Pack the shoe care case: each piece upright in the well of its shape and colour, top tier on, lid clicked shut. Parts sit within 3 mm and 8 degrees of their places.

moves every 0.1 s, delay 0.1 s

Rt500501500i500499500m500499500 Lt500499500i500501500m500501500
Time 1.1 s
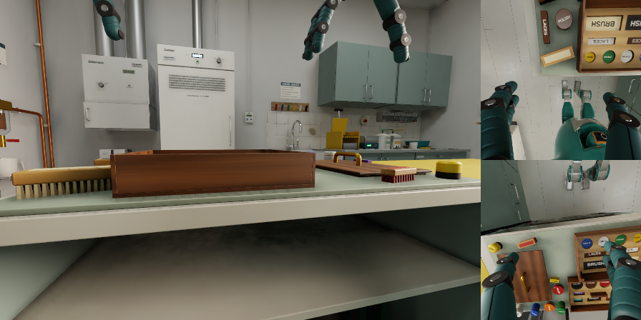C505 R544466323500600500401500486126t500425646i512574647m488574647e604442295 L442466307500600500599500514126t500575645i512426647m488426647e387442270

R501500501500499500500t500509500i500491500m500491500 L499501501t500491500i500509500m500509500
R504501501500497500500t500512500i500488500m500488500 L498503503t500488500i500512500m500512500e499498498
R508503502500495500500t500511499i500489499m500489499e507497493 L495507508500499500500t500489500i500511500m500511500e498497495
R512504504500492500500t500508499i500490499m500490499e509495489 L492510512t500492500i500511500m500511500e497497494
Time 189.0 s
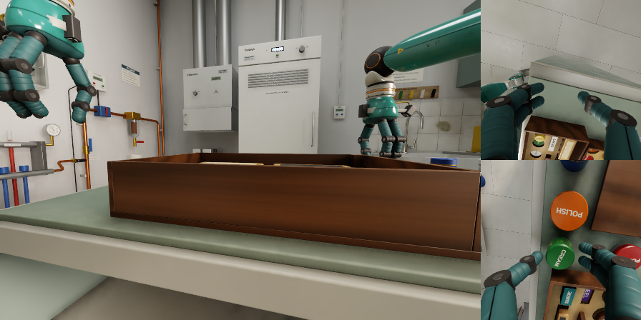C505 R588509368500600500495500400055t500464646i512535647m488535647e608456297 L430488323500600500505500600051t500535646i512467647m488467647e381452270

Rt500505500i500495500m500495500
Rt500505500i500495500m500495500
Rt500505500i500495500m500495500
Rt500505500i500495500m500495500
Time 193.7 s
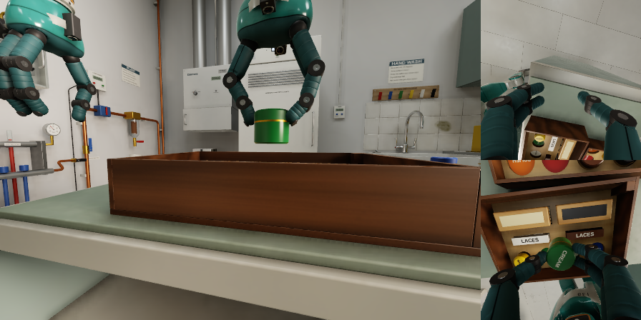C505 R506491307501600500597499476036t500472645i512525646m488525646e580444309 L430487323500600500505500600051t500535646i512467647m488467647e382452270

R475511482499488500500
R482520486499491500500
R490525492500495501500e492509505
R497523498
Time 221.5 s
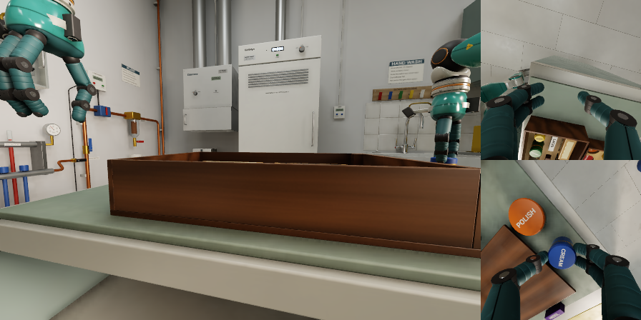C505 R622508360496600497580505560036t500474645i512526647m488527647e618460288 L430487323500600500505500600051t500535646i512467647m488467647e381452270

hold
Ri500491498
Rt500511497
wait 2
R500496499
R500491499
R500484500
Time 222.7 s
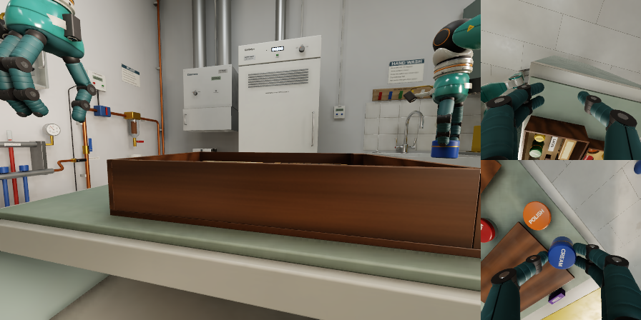C505 R621494359496600497579505561036t500473645i512526647m488527647e616455289 L430487323500600500505500600051t500535646i512467647m488467647e381452270

R477483483500489500500
R472492479500486500500
R469498477499485500500
R466501476499485501500
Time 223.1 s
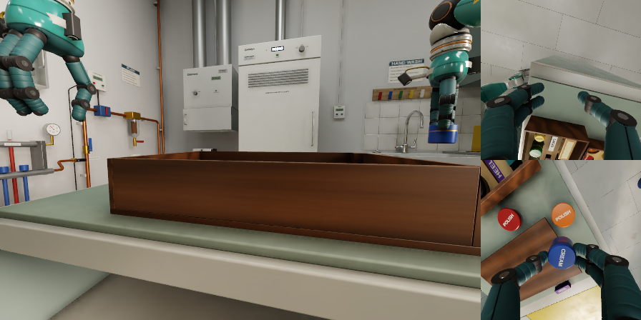C505 R609490351497600496566505575036t500473645i512526647m488527647e621453282 L430487323500600500505500600051t500535646i512467647m488467647e382452270

R465501475499485501500
R466500474500485500500
R467500474500485500500
R466500474499485501500
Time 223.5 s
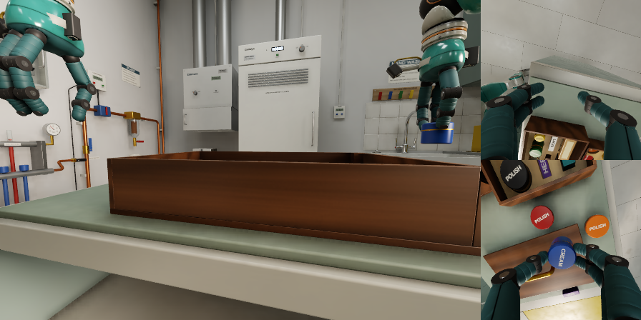C505 R594490339499600496547504588036t500473645i512526647m488527647e625452276 L430487323500600500505500600051t500535646i512467647m488467647e381452270

R466499475499485501500
R467499476500486501500
R468499477500486501500
R468499476499485501500e498495502
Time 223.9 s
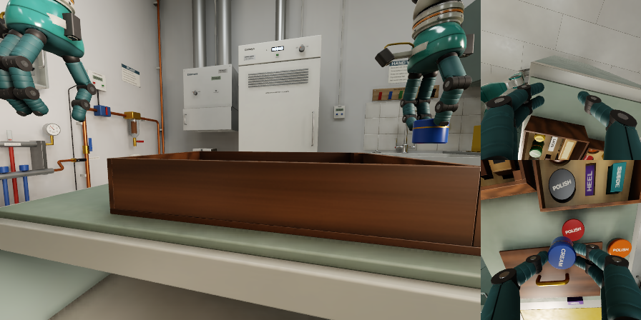C505 R579490328499600496526504596036t500473645i512526647m488527647e625451275 L430487323500600500505500600051t500535646i512467647m488467647e382452270

R467499477499485500500
R467499477499485500500
R468499478500485501500
R468498477500485501500
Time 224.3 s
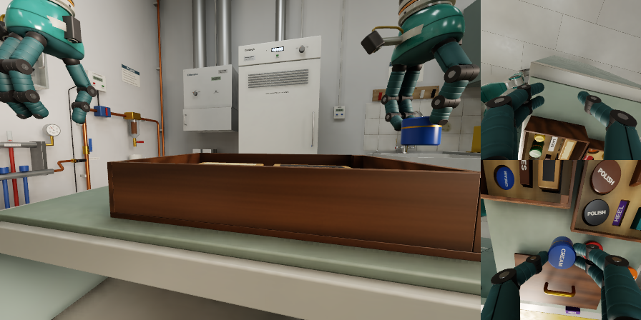C505 R562488318500600495502505600036t500473645i512526647m488527647e621449278 L427486321500600500504500600051t500535646i512467647m488467647e379450268

R467499476500485500500
R467501476499485500500e487497516
R467501476499485500500
R468500476499486500500
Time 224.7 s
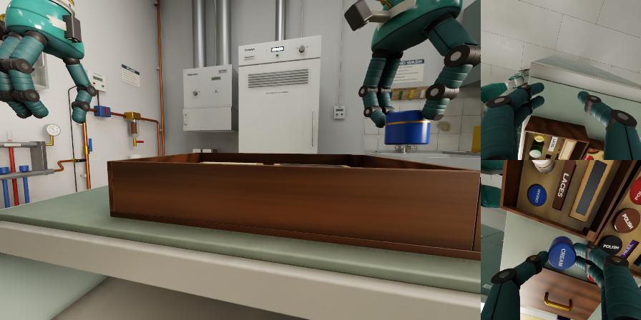C505 R550490307502600495480505598036t500473645i512526647m488527647e617450286 L430488323500600500505500600051t500535646i512467647m488467647e381452270

R468500476500486501500
R468501475500485501500
R469503476500485500500
R474511480499488500500e478500518
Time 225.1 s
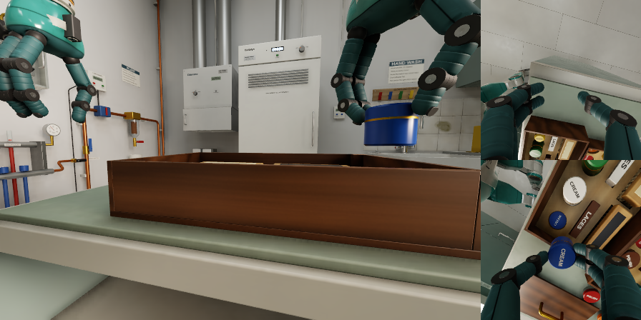C505 R536491297503600496458505591036t500473645i512526647m488527647e607449296 L430487323500600500505500600051t500535646i512467647m488467647e381452270

R481520485499492501500e485505513
R489523492500495501500e492508509
R496522497e498508504
R500518499
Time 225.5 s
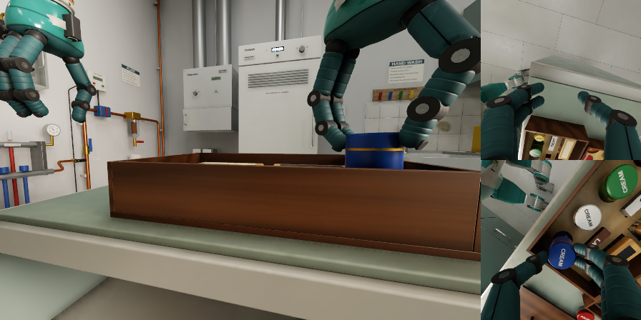C505 R530501292503600496451505587036t500473645i512526647m488527647e603452300 L430488323500600500505500600051t500535646i512467647m488467647e381452270

R500510500
R500504500
R500501500
hold
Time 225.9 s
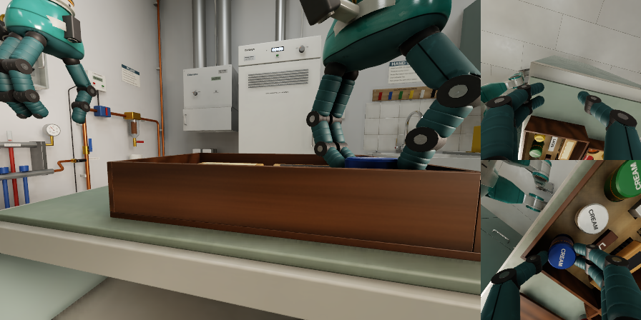C505 R530503292502600496451505587036t500473645i512526647m488527647e603454300 L430488323500600500505500600051t500535646i512467647m488467647e381452270

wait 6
R500500500
R500502500
R500503500
R500503500
R500503500
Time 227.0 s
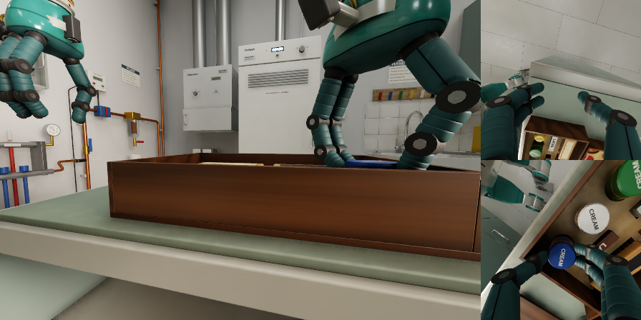C505 R531505293502600496451505587036t500473645i512526647m488527647e603455300 L430488323500600500505500600051t500535646i512467647m488467647e381452270

R500503500
R500503500
R500502500
R500502500
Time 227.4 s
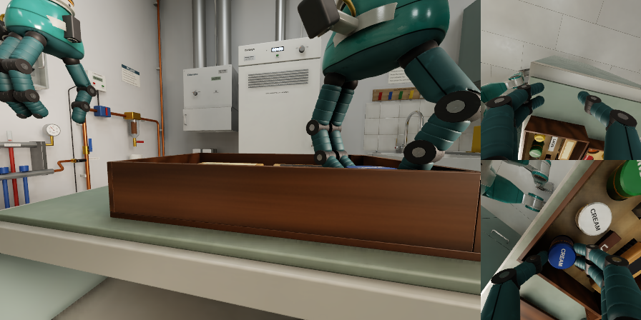C505 R531506293502600496451505587036t500473645i512526647m488527647e603455300 L430488323500600500505500600051t500535646i512467647m488467647e381452270

R500502500
R500503500
R500503500
R500502500
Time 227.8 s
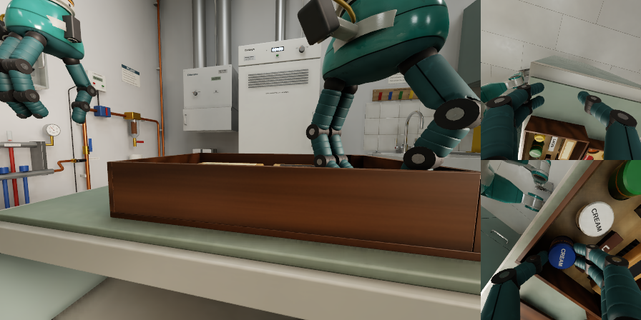C505 R531507293502600496451505587036t500473645i512526647m488527647e603456301 L430488323500600500505500600051t500535646i512467647m488467647e381452270

R499501500
hold
R500500500
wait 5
Rt500510498i500492498
R500501500t500504499i500496499m500496499
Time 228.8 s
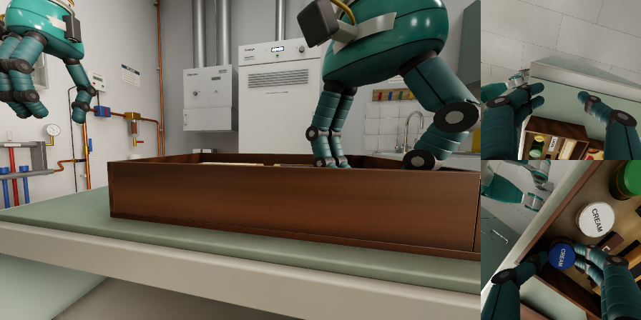C505 R530507293502600496451505587036t500473645i512526647m488527647e603456301 L430488323500600500505500600051t500535646i512467647m488467647e381452270

Rt500499500i500501500m500501500
Rt500498500i500502500m500502500
Rt500498500i500503500m500503500
Rt500497500i500503500m500503500
Rt500498500
hold
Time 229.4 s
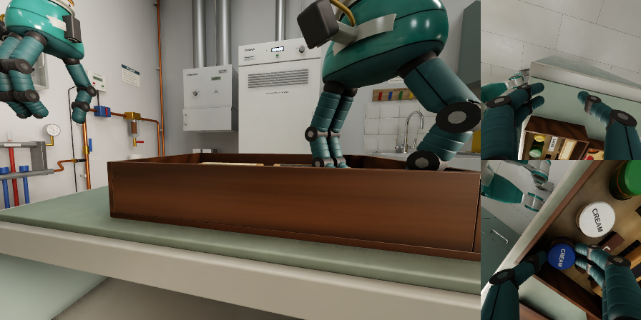C505 R530508292502600496451505587044t500469646i512530647m488531647e603456301 L430488323500600500505500600051t500535646i512467647m488467647e381452270

Ri500501500
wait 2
R499496500
R499491500t500499500
R500484500
R502479501t500496500i500504500m500503500
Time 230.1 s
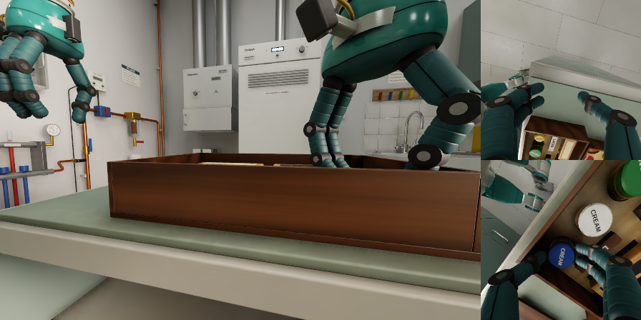C505 R530505292502600496451505587045t500469646i512530647m488531647e603455301 L430488323500600500505500600051t500535646i512467647m488467647e381452270

R509478508500504500500t500489500i500511500m500510500
R517481516500508500500t500490500i500510500
R524488522500510500500
R528495525501511500500
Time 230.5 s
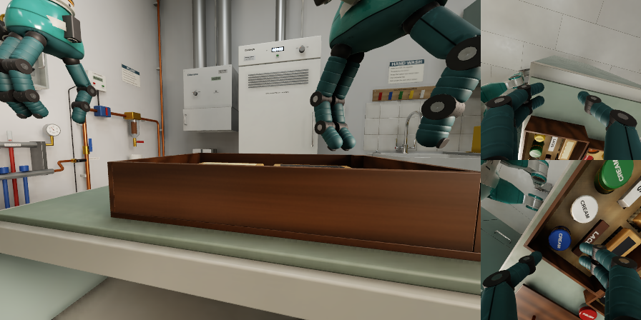C505 R535496297502600496458505591063t500459646i512539647m488539647e609452295 L430488323500600500505500600051t500535646i512467647m488467647e382452270

R530499526501512500500
R530500527501513499500e520498479
R530501527501513499500
R530500526502512500500
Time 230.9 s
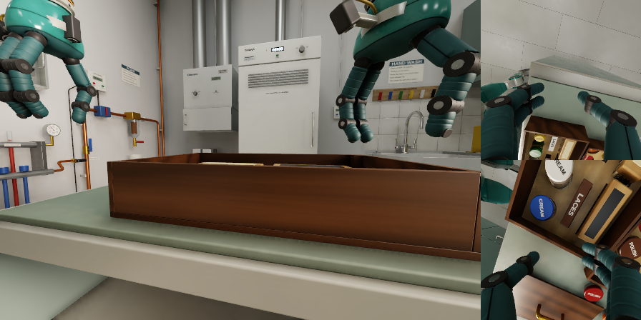C505 R549496309501600496476504597066t500458646i512541647m488540647e618452286 L430488323500600500505500600051t500535646i512467647m488467647e381452270

R531500526502512500500
R530500527501513500500
R529500528501513500500
R529500528501512500500
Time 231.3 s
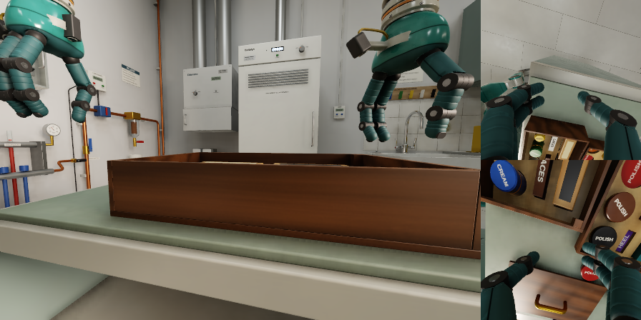C505 R562495321500600498495502600066t500458646i512541647m488540647e622453280 L430487323500600500505500600051t500535646i512467647m488467647e381452270

R529500528501512500500
R528501528501512499500
R526504527502512499500
R523508524502512500500
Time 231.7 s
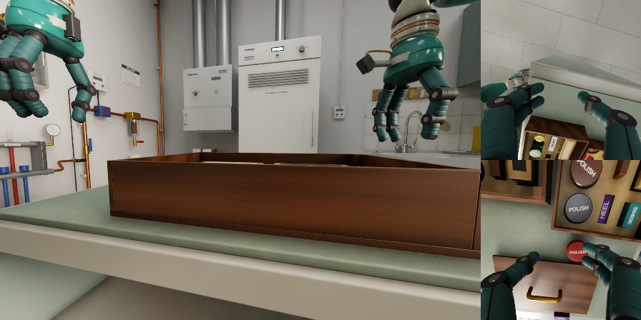C505 R575496333500600499513501599066t500458646i512541647m488540647e623454280 L430487323500600500505500600051t500535646i512467647m488467647e381452270

R516514515501507500500
R508518507
R502516502
R499511500
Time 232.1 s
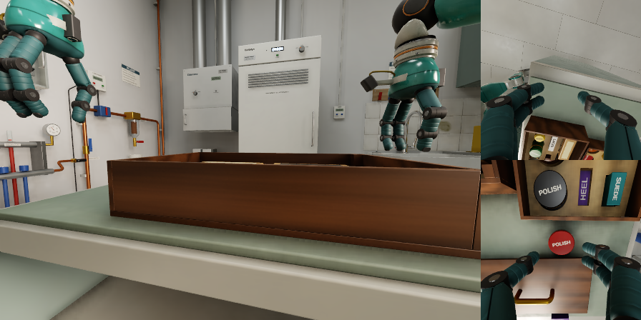C505 R581502339500600500522501598066t500458646i512541647m488540647e624456279 L430487323500600500505500600051t500535646i512467647m488467647e381452270

R499505500
hold
hold
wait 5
R500501500
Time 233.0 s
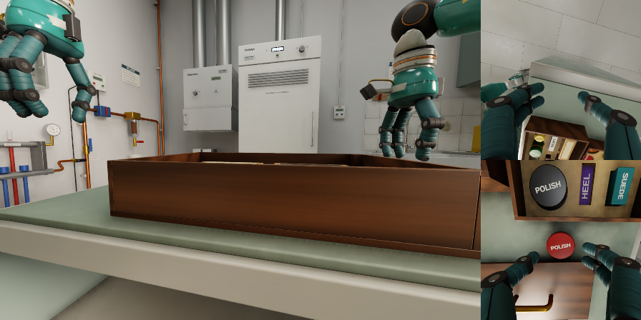C505 R580504339500600500522500598066t500458646i512541647m488540647e624456279 L430487323500600500505500600051t500535646i512467647m488467647e381452270

R500503500
R500504500e500497499
R500505500
R499506500
